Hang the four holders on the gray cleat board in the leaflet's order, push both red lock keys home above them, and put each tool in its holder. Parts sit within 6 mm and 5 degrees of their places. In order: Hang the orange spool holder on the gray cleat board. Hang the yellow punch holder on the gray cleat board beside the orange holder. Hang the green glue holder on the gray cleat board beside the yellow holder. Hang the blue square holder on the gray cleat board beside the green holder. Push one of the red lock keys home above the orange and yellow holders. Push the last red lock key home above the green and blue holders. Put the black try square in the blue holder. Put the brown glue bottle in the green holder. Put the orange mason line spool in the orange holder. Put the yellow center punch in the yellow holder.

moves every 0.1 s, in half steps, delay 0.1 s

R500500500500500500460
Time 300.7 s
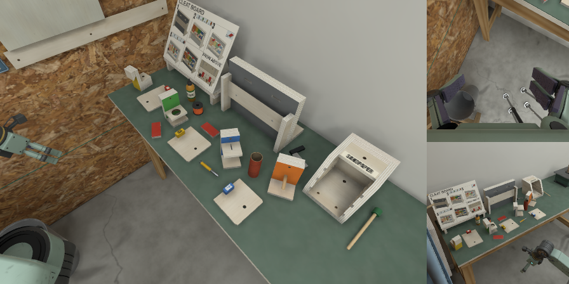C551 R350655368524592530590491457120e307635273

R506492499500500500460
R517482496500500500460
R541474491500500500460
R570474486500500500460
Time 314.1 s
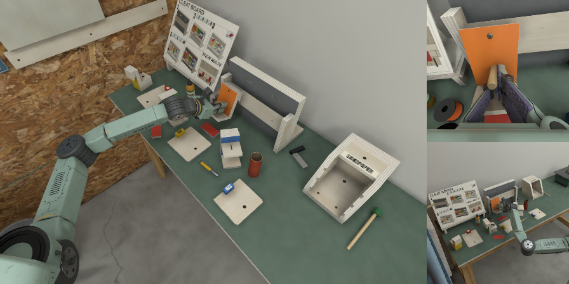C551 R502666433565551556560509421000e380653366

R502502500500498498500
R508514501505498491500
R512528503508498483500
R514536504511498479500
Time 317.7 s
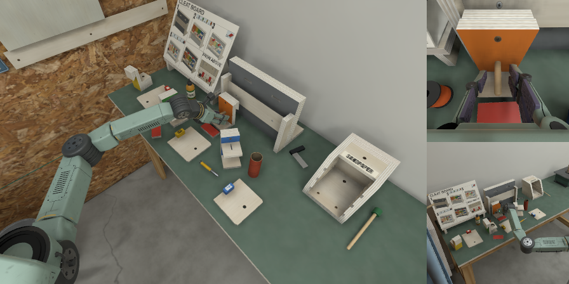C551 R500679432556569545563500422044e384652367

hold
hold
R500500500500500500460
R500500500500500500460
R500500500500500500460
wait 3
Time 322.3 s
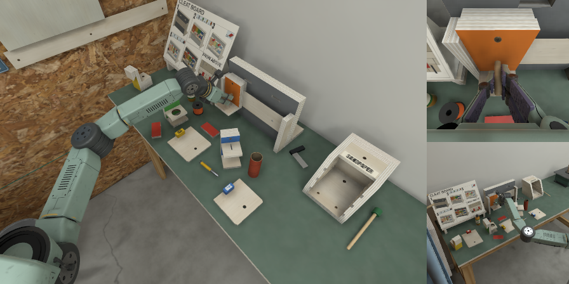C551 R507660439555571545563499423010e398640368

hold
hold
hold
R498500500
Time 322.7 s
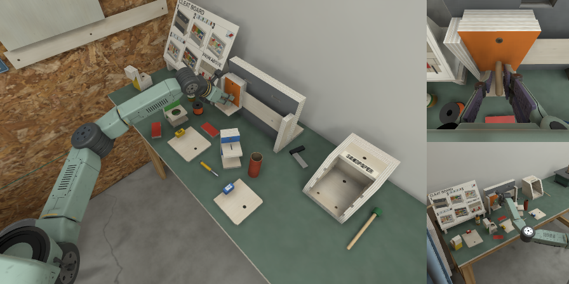C551 R507660440555571545563499423026e398640368

R493490495
R484478486
R473462477
R463454469500500500540
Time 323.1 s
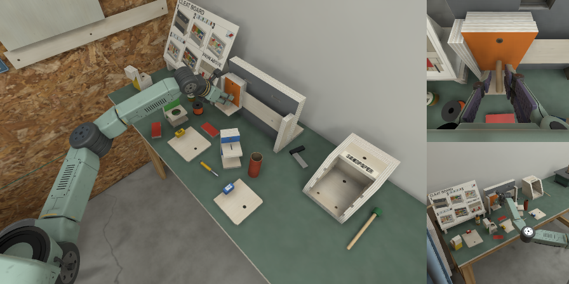C551 R505658438555571545564499423026e396639368

R458448467500500502540
R454446466495500505540
R439452472486500514540
R422460480479498524540
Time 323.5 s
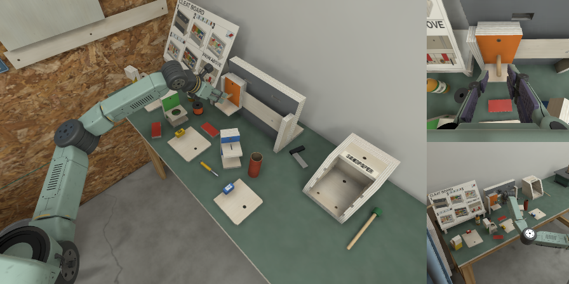C551 R497648432554572545564500423041e387634367

R414472494474498529538
R415482500472498531500
R429490501475500527500
R449494502481500522500
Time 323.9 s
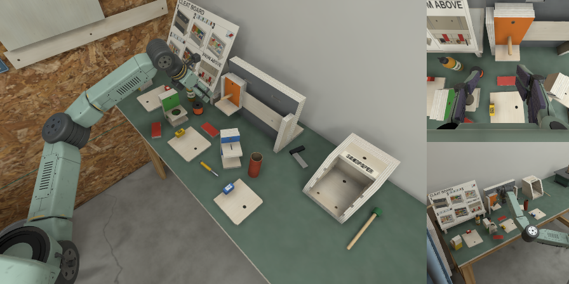C551 R480641430539586532565500424077e386624365

R469498502486500516500
R486500500491498511500
R496500500495498507500
hold
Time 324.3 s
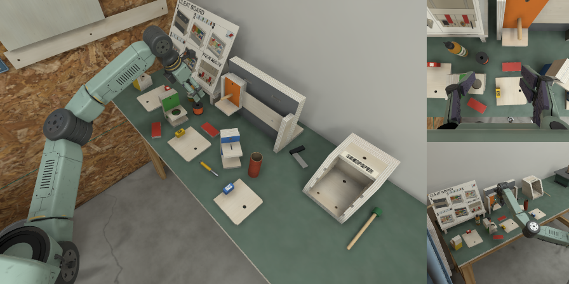C551 R473641430528593523565499424088e391620364

R500500500
hold
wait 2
B503501501
B510503503
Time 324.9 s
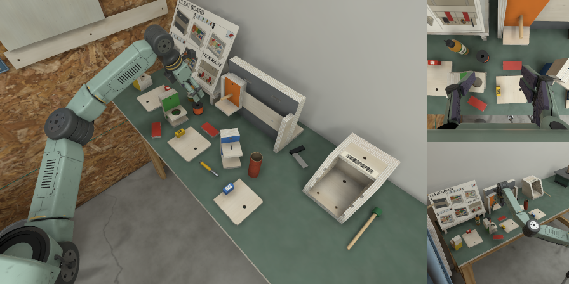C551 R472641430526594522565500424088e392619364

B522506506
B534509509
B544513513
B552515515
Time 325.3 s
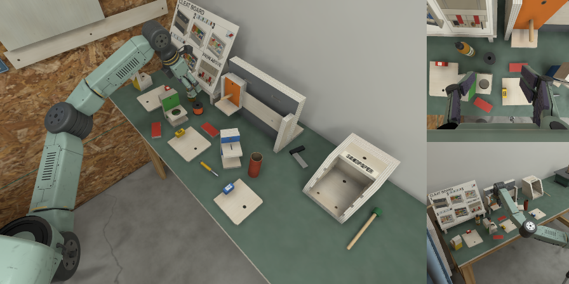C551 R468640439526594523567500425088e388619372

B559517517
B564518518
B565519519
B566520519
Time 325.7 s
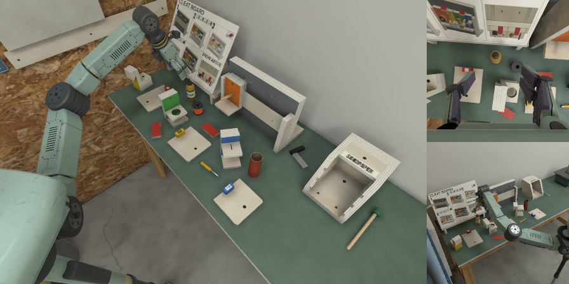C551 R454641467525594524570500429088e378619396

B562519518
B558517517
B551514515
B542512512
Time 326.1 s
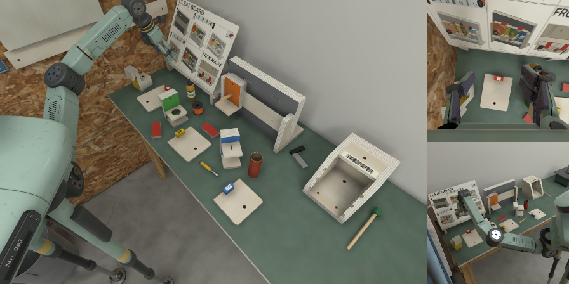C551 R436641498524594525574499432088e364619422

B533509509
B521506506
B510503503
hold
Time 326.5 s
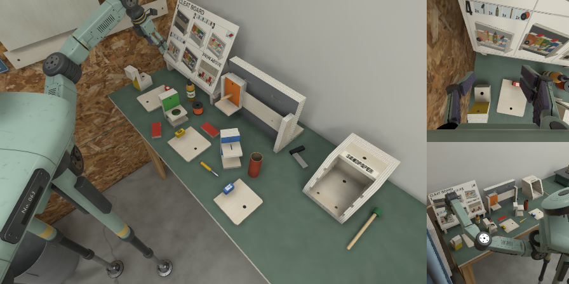C551 R426641514523594526576499435088e356619437

hold
hold
hold
hold
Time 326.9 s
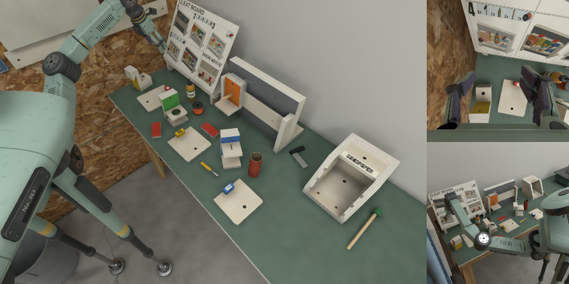C551 R426640514523594526576500435088e356619437

hold
R486504496498500502500
R468508494495500505500
R451514492489500511500
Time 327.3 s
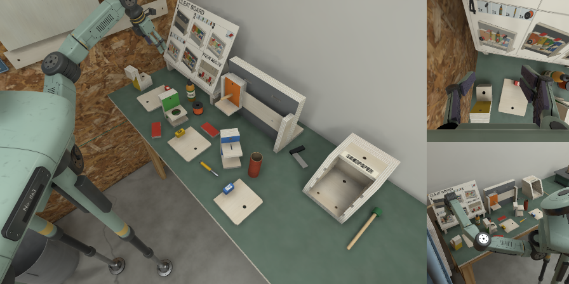C551 R424641513522594525576500435088e355619437

R439518489480498516500
R429526485473498521500
R426534483471498525500
R435538484473500525500
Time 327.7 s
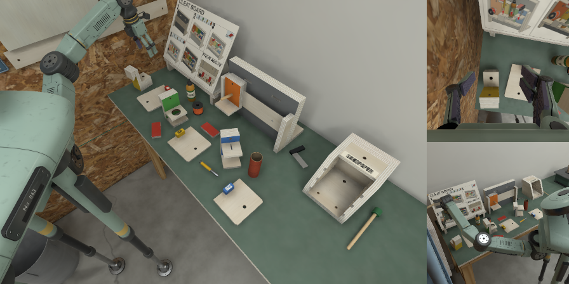C551 R411645511510599511576499435088e355619437

R455538488477500521500
R473534493482500516500
R484528496489498511500
R494514497493498505500
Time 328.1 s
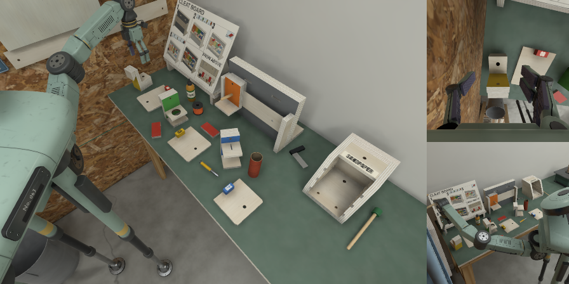C551 R402653509497600496576500436088e359620438

hold
hold
R500500500
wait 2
R500514498
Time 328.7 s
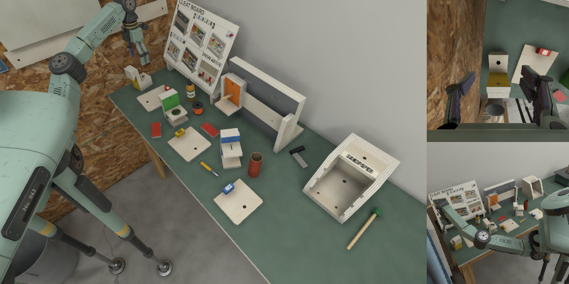C551 R402654509496600494577500436088e360620438

R500530498e484502498
R498550496
R497560496502500502500
R497568496
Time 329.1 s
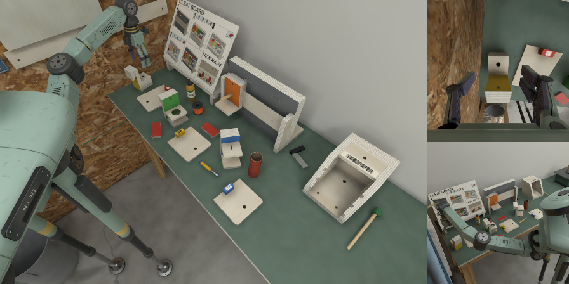C551 R402659508496600494577500436088e357621438

R498564496
R498556496
R498546498
R498536498
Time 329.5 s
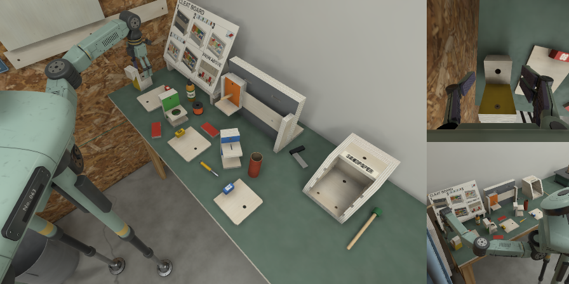C551 R401673507495600495577501436088e352628438

R498528498
R498516500
hold
R500500500
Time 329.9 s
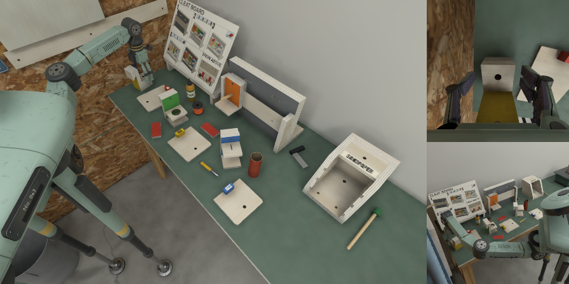C551 R401679507495600495577501436088e350631439

R500500498500500500460
R500500500500500500460
R500500500500500500460
R500500500500500500464
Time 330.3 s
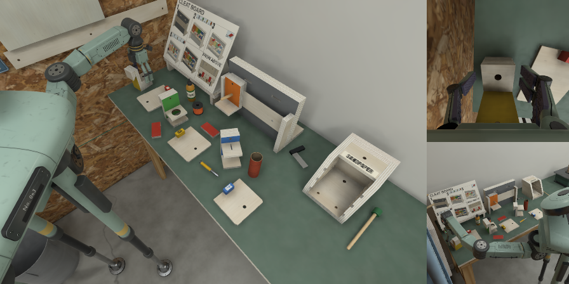C551 R401679507495600495577501436083e350631439

hold
hold
hold
hold
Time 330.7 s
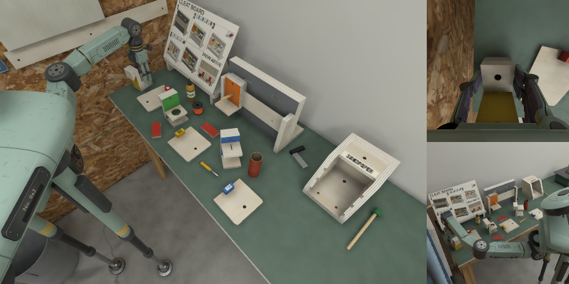C551 R401679507495600495577501436060e350631439

hold
hold
R500498500
R500490500
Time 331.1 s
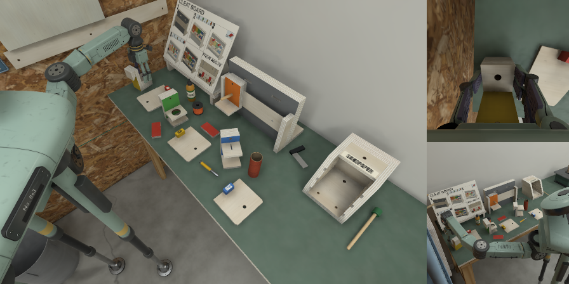C551 R401679507495600495577501436059e350631439

R500478500
R500466500
R500462500
R500468500
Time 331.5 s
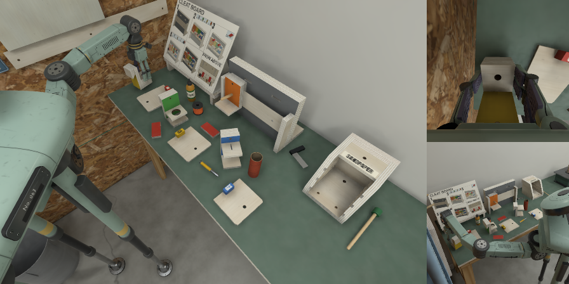C551 R401675507495600495577501436059e351629438

R500476500
R500484500
hold
hold
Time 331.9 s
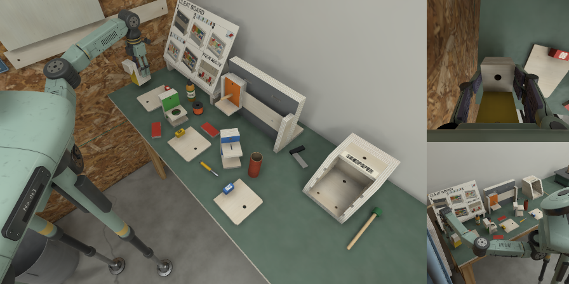C551 R401670507495600495577501436059e352626438

hold
hold
R498496496498506500500
R495494493498512500500
R492488487500520498500
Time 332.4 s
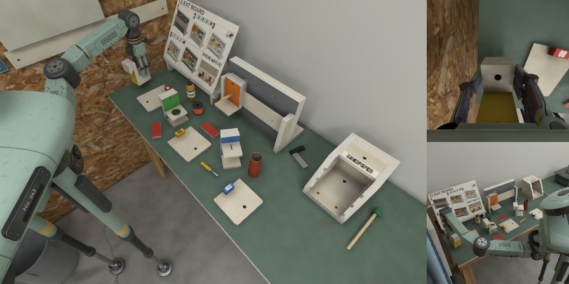C551 R401670507495600495575500434059e352626438

R490482481500528498500
R493474471498540498500e472476484
R501470462498548498500e474464483
R510464449498554498500
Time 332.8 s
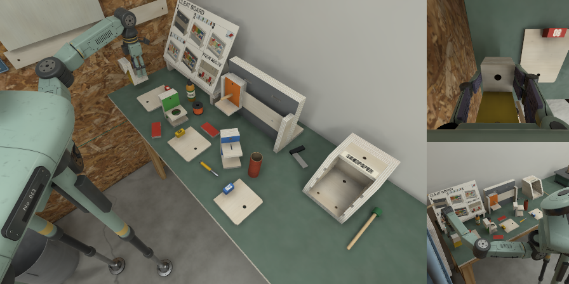C551 R399666502495600496557500418059e347624436

R520460438498558498500
R531456427498562498500
R544456421498562498500
R555454414498564498500
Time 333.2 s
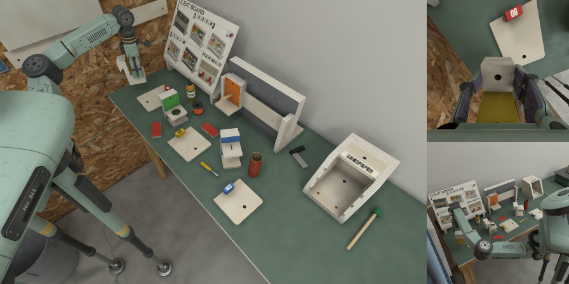C551 R404658488496600498518499402059e341618432

R563454411498562498500
R572454408498562500500
R578456407498562500500
R584460407498560498500
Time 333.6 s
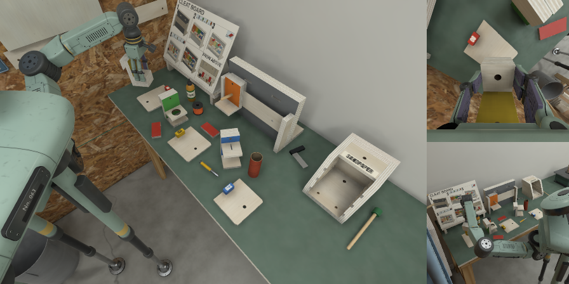C551 R417649470496600500474499403059e342614431

R586462410500558498500
R588464410500556498500
R591468412500556500500
R595472415498556500500
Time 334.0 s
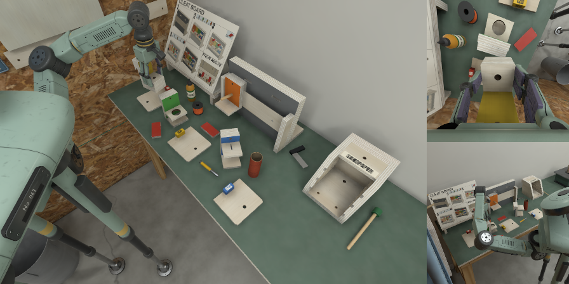C551 R435641451497600502437500423059e351611433

R595474419500556498500
R597476419500556498500
R599480419500558498500
R602486426500558498500
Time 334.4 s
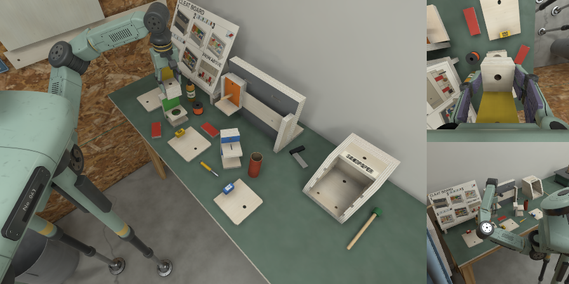C551 R455636434498600502411500454059e369608434

R603492428500560498500
R605498434502562498500
R606504438502564498500
R603512450502564498500
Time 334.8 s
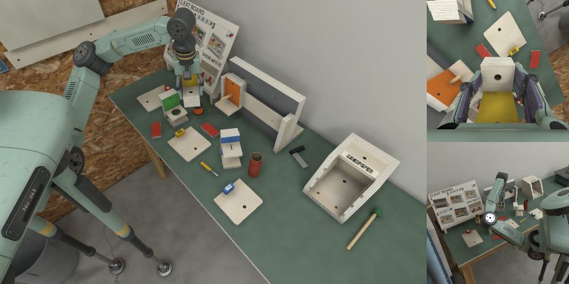C551 R476635420500600503400500497059e391608432

R598518460502564496500
R592528473502562496500
R585536482502562496500
R573542497504556498500
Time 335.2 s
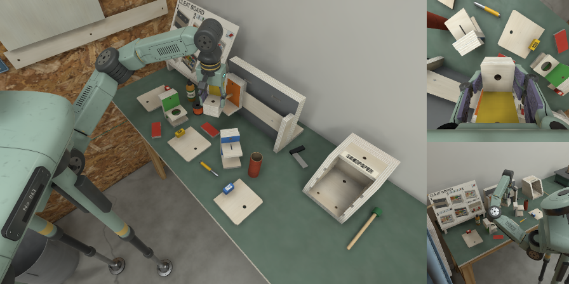C551 R496640412502600503409501541059e410611427

R560542505504550498500
R545540514502542498500
R532536516502532496500
R520526517502522496500
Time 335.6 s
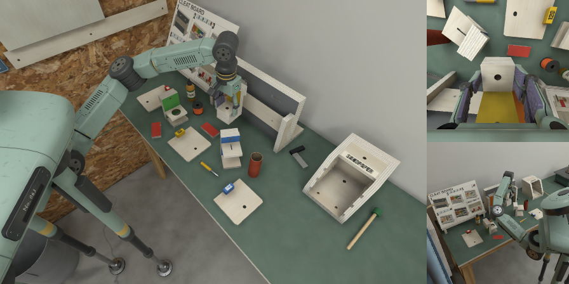C551 R508648412504600504428500570059e420616423

R513518512502514498500
R507508507500508500500
hold
hold
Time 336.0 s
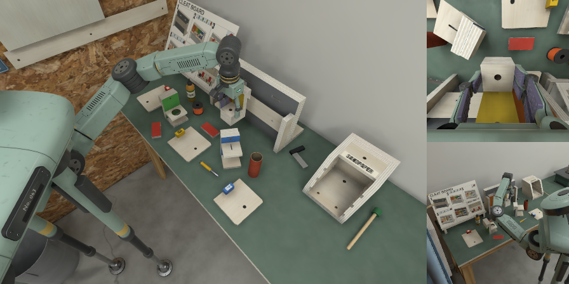C551 R510652414505600504435500576059e422619423

R498498500502500498500
hold
hold
hold
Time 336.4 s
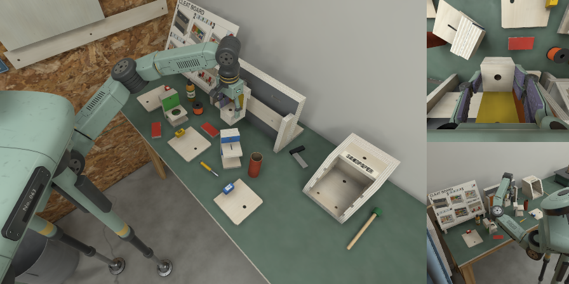C551 R510652414505600505435500576059e422619424

R511500511
R523500523
R533504530
R535508530
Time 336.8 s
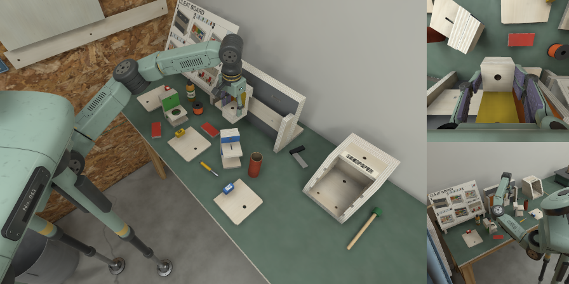C551 R513652417505600504435500576059e423619422

R527518527
R518526520
R508528515
R505520511
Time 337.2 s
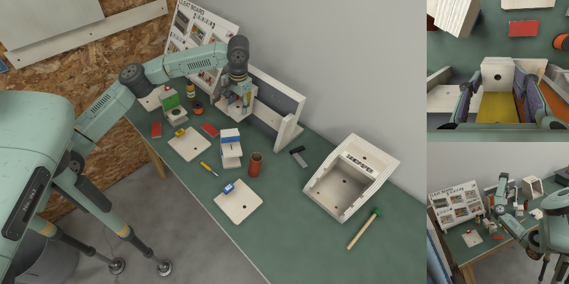C551 R518656422505600504435500576059e428621419

R501516508
R501514506
hold
hold
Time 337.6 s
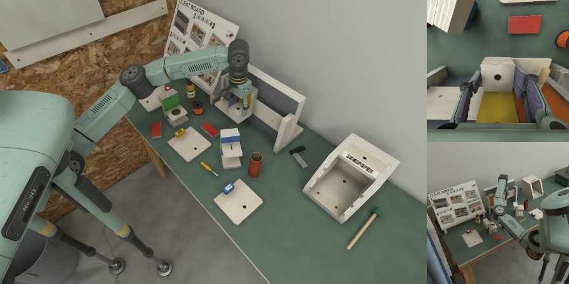C551 R519660424505600505435500576059e428623420

hold
hold
hold
R500498498
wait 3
R500500498500500500515
R498500498500500500507
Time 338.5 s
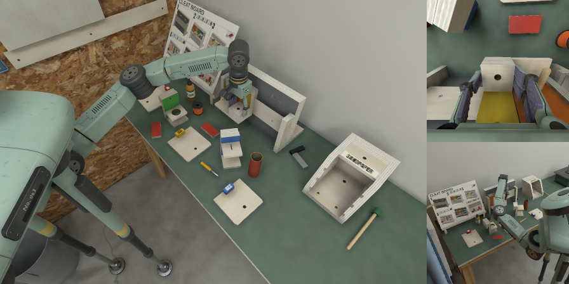C551 R519660424505600505435500576060e428623420

R498500500
R500500502
R500492500
R500478498
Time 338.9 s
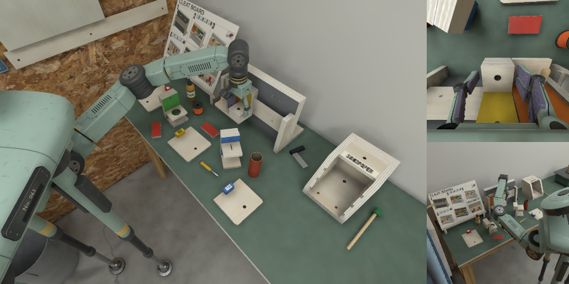C551 R518660424505600505435500576071e428623420

R498456498
R496438498
R494422497500500500540
R488418497500500502540
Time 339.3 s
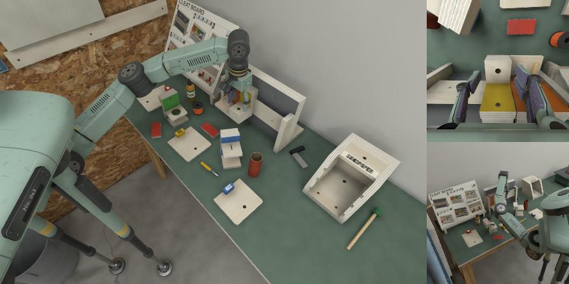C551 R518650423506600505435500576067e429619418

R466428498500500502540
R427450503500502502500
R394476509500504504500
R380494510497506508500
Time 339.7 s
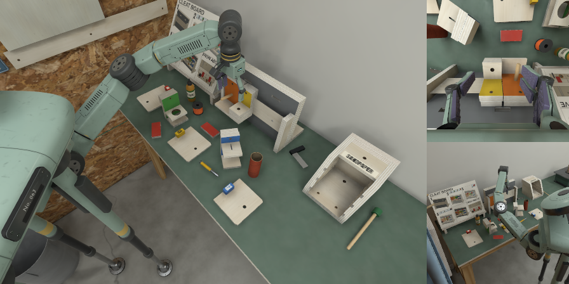C551 R508637423505600505436499577093e424611418

R376504509495508511500e399498554
R376510509495508511500e396492544
R376514509497508512500
R378518507496508514500
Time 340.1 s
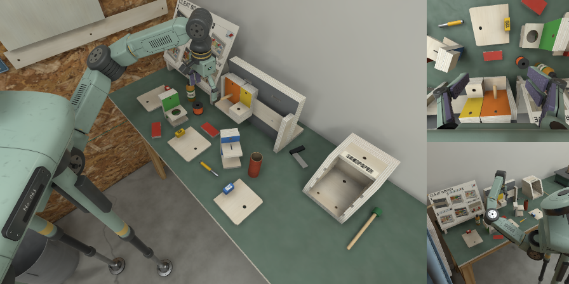C551 R482637425499600503440497580107e402610430

R378520507494510513500e397490518
R378520509494510515500e394488511
R386518508494510513500e406494507
R405518506494510513500e429510507
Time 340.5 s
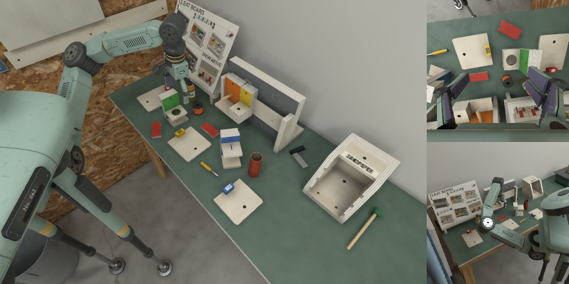C551 R458641427490600501446494584107e381609435

R429516505495508511500
R451512504497506512500
R474506501497506508500
R490504499
